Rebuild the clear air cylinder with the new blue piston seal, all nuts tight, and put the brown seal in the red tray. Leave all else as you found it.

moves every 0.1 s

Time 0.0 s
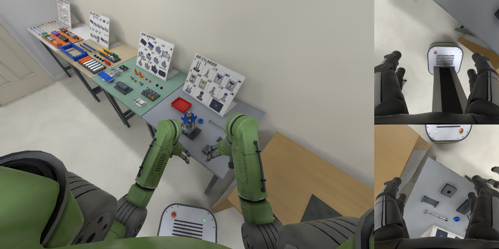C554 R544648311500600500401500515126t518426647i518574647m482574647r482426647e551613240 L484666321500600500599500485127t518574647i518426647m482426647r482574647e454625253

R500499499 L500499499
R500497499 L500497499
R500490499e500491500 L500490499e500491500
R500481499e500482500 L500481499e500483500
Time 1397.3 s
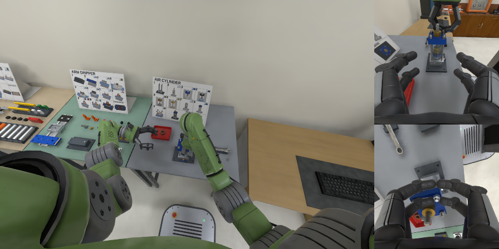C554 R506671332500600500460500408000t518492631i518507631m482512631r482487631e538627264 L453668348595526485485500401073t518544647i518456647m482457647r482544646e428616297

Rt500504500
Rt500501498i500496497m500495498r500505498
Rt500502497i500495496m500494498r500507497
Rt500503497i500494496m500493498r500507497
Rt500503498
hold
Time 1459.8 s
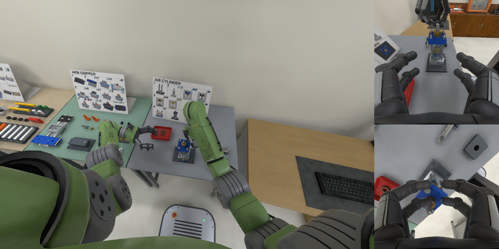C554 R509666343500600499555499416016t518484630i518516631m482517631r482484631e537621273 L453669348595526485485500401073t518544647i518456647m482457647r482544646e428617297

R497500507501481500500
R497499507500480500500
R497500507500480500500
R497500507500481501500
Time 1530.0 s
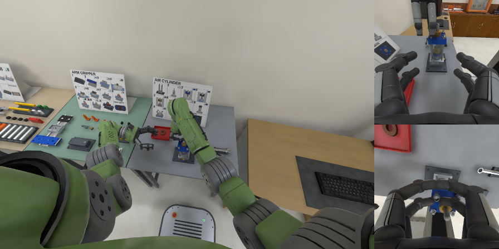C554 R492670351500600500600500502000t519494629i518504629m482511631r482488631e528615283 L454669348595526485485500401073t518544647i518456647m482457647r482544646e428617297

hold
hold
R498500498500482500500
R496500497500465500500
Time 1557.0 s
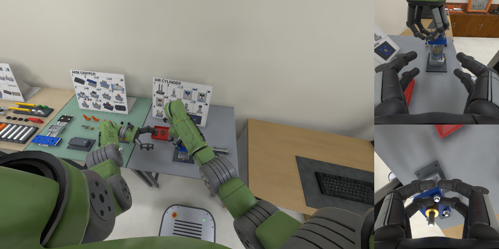C554 R489671350500600500557500582002t518491631i518510630m482512631r482487631e526612282 L454669348595526485485500401073t518544647i518456647m482457647r482544646e428617297

Rt500504500i500495500
R501499499t500502500i500499500
Rt500502498i500495497m500494498r500505498
hold
Rt500502498i500494497m500494498r500506498
hold
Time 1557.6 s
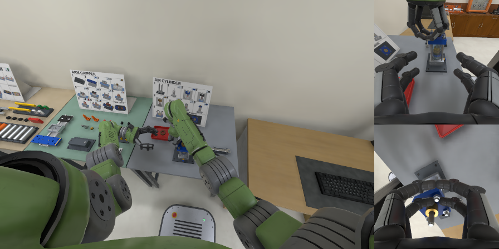C554 R489671350500600500557500582000t518493630i518505630m482512630r482488630e526612282 L454669348595526485485500401073t518544647i518456647m482457647r482544646e428617297

R502500500500511500500t500503498
R504500502500529500500
R506500503500543500500m500494497
R507500503500548500500
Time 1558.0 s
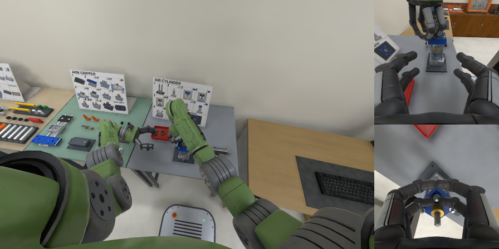C554 R490671351500600500586500551000t518493630i518505630m482512631r482488631e527613283 L454669348595526485485500401073t518544647i518456647m482457647r482544646e428617297

R508500502500548500500i500495497r500507497
R509500501500549500500i500494496m500493496r500508496
R507500500501538499500t500504498i500493496m500492496
R504500499501520499500t500505497m500491495r500509495
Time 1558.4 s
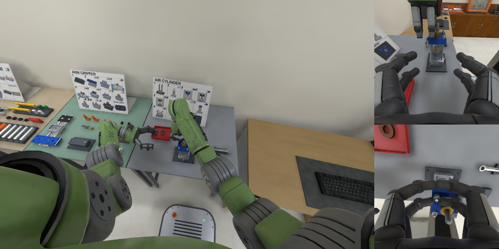C554 R492671352500600500600500497000t518493630i518505630m482512630r482488631e528616283 L454669348595526485485500401073t518544647i518456647m482457647r482544646e428617297

Ri500492495m500490495r500510495
Rt500506496m500489494r500511494
Ri500491494r500512494
Rt500505497i500492495m500490495r500510495
Rt500499499i500500498m500495497r500505497
Rt500493500i500508500m500502499r500499499
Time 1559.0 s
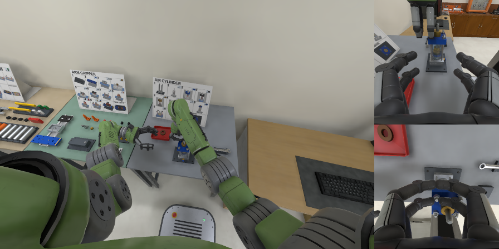C554 R493671352500600500600500492000t518493630i518505629m482512630r482488630e528616283 L454669348595526485485500401073t518544647i518456647m482457647r482544646e428617297

Rt500491501i500511501m500504500r500497500
Rm500505500r500496500
Ri500505501m500503501r500496501
Rr500498500
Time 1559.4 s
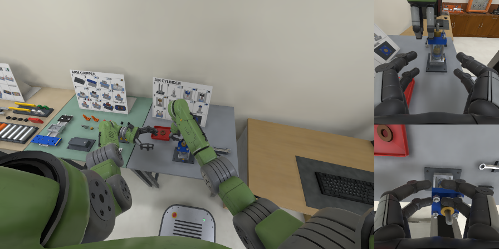C554 R493672351501600500600500492015t518484631i518515630m482516630r482484630e528616283 L454669348595526485485500401073t518544647i518456647m482457647r482544646e428617297

hold
R500499498500490501500r500501500
R497499498500471501500
R495499498500457500500
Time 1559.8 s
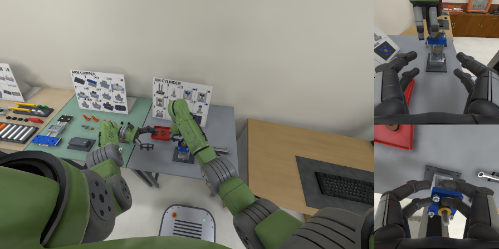C554 R492672351500600500600500510015t518484631i518515630m482516631r482484630e528615283 L454669348595526485485500401073t518544647i518456647m482457647r482544646e428617297

R493499497500452500500
R494499495500451500500
R495499494500451500500
R497499494500462500500
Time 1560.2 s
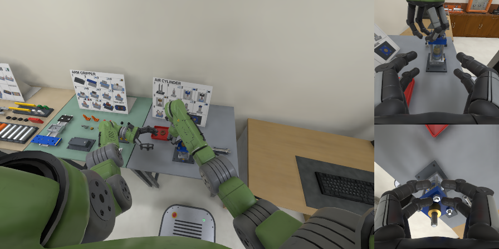C554 R489672350500600500570500571015t518484631i518515630m482516631r482485630e527613282 L454669348595526485485500401073t518544647i518456647m482457647r482544646e428617297

R499499496500480500500
hold
hold
hold
Rt500505500i500495500m500495500r500505500
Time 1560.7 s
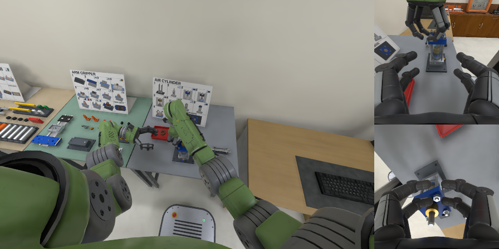C554 R489671349500600500556500583015t518484631i518515630m482516631r482485630e526612282 L454669348595526485485500401073t518544647i518456647m482457647r482544646e428617297

R501499499
Rt500505500i500495500m500495500r500505500
Rt500504500i500495500m500495500r500500501
Rt500503500i500495500m500500499r500499500
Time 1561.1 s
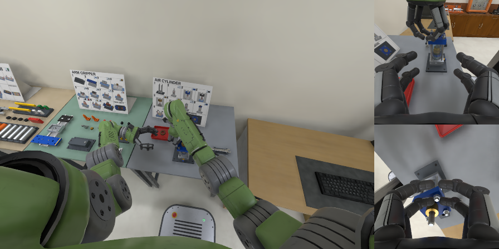C554 R489671350500600500557500582004t518490631i518510630m482512631r482488631e526612282 L454669348595526485485500401073t518544647i518456647m482457647r482544646e428617297

Rt500504500i500495500m500500499r500500499
Rt500504500i500496500
Rt500499500i500499500m500499500
Rt500502497i500495496m500494497r500506497
Ri500495496
Rt500503498i500495497m500493498r500506498
Rt500503498i500495497m500493497r500507497
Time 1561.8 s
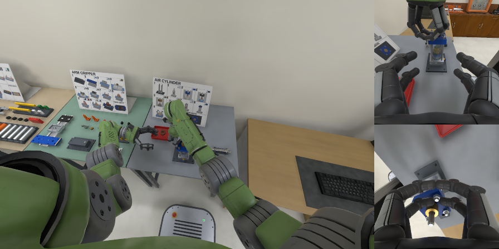C554 R489671350500600500557500582000t518493630i518505629m482512630r482488630e526612282 L454669348595526485485500401073t518544647i518456647m482457647r482544646e428617297

R502500500500511501500t500504498i500494497m500492496r500508496
R504500502500529500500i500493497m500491496r500509496
R506500503500543500500t500505497i500493496m500490495r500510495
R507500503501548500500i500492495
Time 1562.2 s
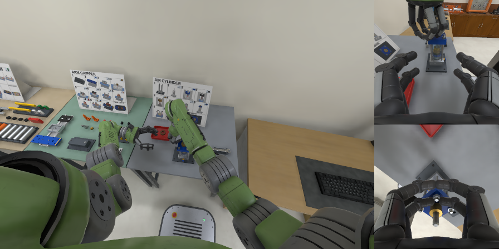C554 R490671351500600500581500558000t518493630i518505630m482511631r482488631e527613283 L454669348595526485485500401073t518544647i518456647m482457647r482544646e428617297

R508500502501549500500t500506497i500491495m500489494r500511494
R508500501500549500500i500491494m500488493r500512493
R507500500500538500500t500506496i500490494m500487493r500513493
R504500500500520500500t500507495i500489493m500486492r500514492
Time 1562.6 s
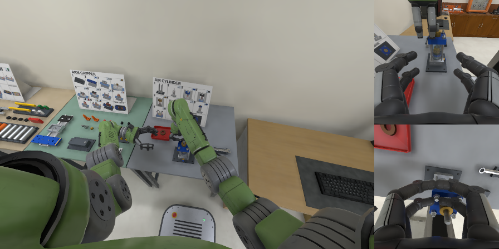C554 R492671352500600500600500497000t518494630i518504629m482511631r482488631e528616283 L454669348595526485485500401073t518544647i518456647m482457647r482544646e428617297

hold
Rt500508495i500488492m500485491r500515491
Ri500487492m500484491r500516491
Rt500507496i500489493m500486492r500514492
Rt500500498i500498497m500493495r500508495
Rt500493500i500508500m500501499r500500499
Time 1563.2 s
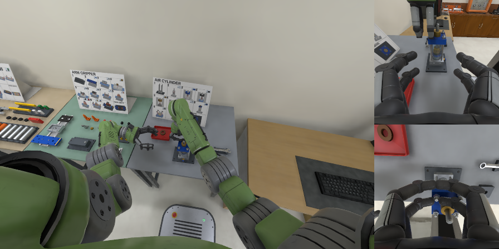C554 R493671352500600499600500491000t518493629i518505629m482511631r482488630e528616283 L454669348595526485485500401073t518544647i518456647m482457647r482544646e428617297

Rt500491501i500511501m500504500r500497500
Ri500510502m500505500r500496500
hold
Rm500502500
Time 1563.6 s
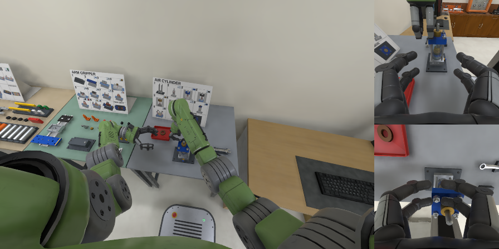C554 R493672352500600500600500492014t518485630i518515630m482516630r482484630e528616283 L454669348595526485485500401073t518544647i518456647m482457647r482544646e428617297

R501499498
R499499498501489500500
R496499498501471500500
R494499497500457500500r500501500
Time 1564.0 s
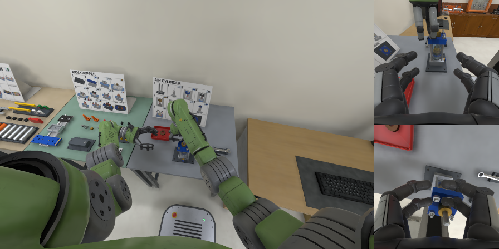C554 R491672351500600500598500518015t518484631i518515630m482516630r482484630e527615283 L454669348595526485485500401073t518544647i518456647m482457647r482544646e428617297

R494499496500452500500
R495499495500451500500
R495499494500451500500
R497499495500462500500
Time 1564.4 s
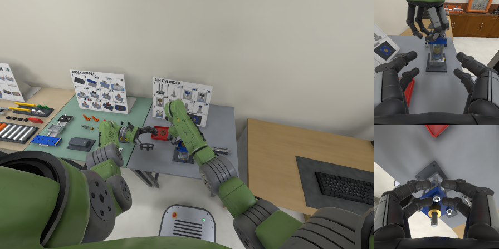C554 R489672350500600500564500577015t518484631i518515630m482516630r482485630e526613282 L454669348595526485485500401073t518544647i518456647m482457647r482544646e428617297

R499500497500481500500
hold
hold
R501499499500500501500
hold
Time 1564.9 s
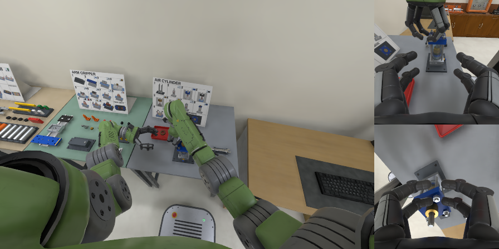C554 R489672350500600500557500582015t518484631i518515630m482516630r482485630e526612282 L454669348595526485485500401073t518544647i518456647m482457647r482544646e428617297

R501499498
Rt500505500i500495500m500495500r500505500
hold
Ri500495500m500495500
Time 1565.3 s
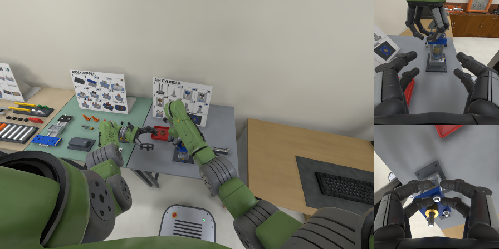C554 R489672350500600500557500582008t518488631i518512631m482513630r482488630e526613282 L454669348595526485485500401073t518544647i518456647m482457647r482544646e428617297

Rt500504500i500495500m500495500r500499500
Ri500495500m500500499r500499500
Rt500504500i500495500m500500499
Rt500504500i500496500m500501500
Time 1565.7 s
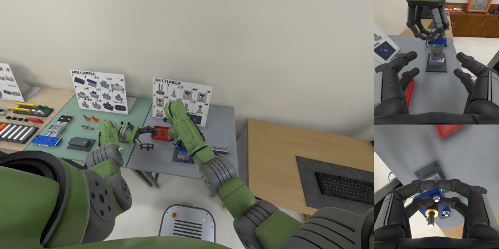C554 R489672350500600500557500582000t518492631i518507631m482512630r482487631e526612282 L454669348595526485485500401073t518544647i518456647m482457647r482544646e428617297

Rt500504500i500497500
Rt500502497i500495496m500495497r500506497
Rt500501497i500495496m500494497
Rt500502497i500493496m500493497r500507497
hold
R502499500500510500500t500504498i500494497m500492497r500507497
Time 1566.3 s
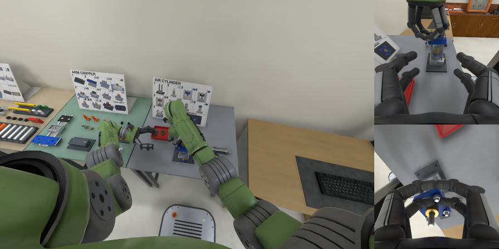C554 R489671350500600500558500582000t518493630i518505630m482512630r482488630e526612282 L454669348595526485485500401073t518544647i518456647m482457647r482544646e428617297

R504500502500529500500i500493496r500508496
R506500503500543500500t500505498m500491496r500509496
R507500503500548500500t500505497i500492495m500490495r500510495
R508500502500549500500t500506497i500491495m500489495
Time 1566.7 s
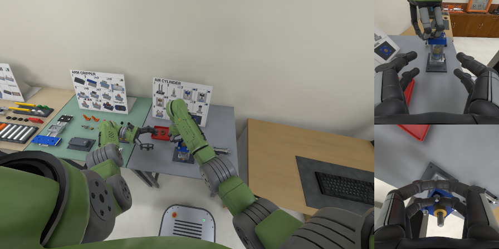C554 R491671351500600500594500535000t518493630i518505630m482512631r482488630e527614283 L454669348595526485485500401073t518544647i518456647m482457647r482544646e428617297

R509500501500549500500i500490494m500488494r500511494
R507500500501538499500t500507496m500488493r500512493
R504500499501520499500i500489493m500487493r500513493
Rt500507495i500488492m500486492r500514492
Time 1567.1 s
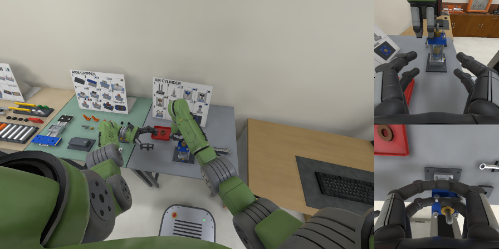C554 R493671352500600500600500492000t518494630i518504630m482511631r482488631e528616283 L454669348595526485485500401073t518544647i518456647m482457647r482544646e428617297

Rt500508495i500487492r500515492
Ri500487491m500485491r500515491
Rt500507495i500489493m500486492r500514492
Rt500501498i500498497m500493496r500507496
Rt500493500i500508500m500501499r500500499
Rt500491501i500511501m500504500r500497500
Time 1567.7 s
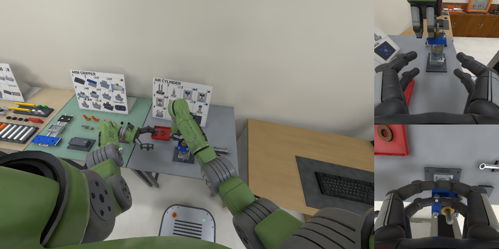C554 R493672352500600500600500492001t518490629i518507629m482512630r482488630e528616283 L454669348595526485485500401073t518544647i518456647m482457647r482544646e428617297

Rm500505500r500496500
Rr500496501
Rm500502500r500498500
hold
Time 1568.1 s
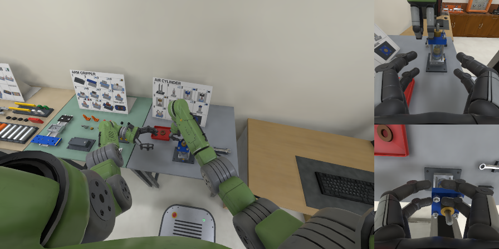C554 R493672351500600500600500492015t518484631i518515631m482516631r482484630e528616283 L454669348595526485485500401073t518544647i518456647m482457647r482544646e428617297

R500499498500489501500
R497499498500471500500m500499500
R494499498500457500500
R493498497500452500500
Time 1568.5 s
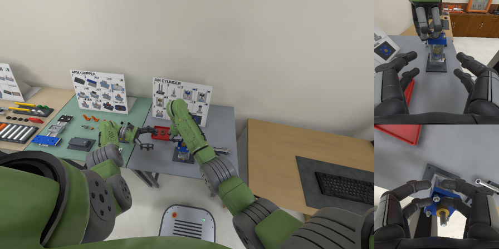C554 R491672351500600500594500535015t518484631i518515631m482515630r482484630e527615283 L454669348595526485485500401073t518544647i518456647m482457647r482544646e428617297

R494499495500452500500
R495499494500452500500
R497500494500462501500
R499499496500480501500
